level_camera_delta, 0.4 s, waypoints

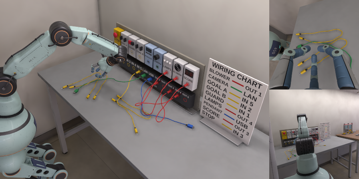R -245 927 1461, -64 68 34, 76 58 28, 24, tips 0 -20 147, 17 10 147, -17 10 147. Base. Camera 1044, 0 59 81, 100 1 0

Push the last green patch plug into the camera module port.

R473511494486470498499t500501500i500500500m500500500 B500500500
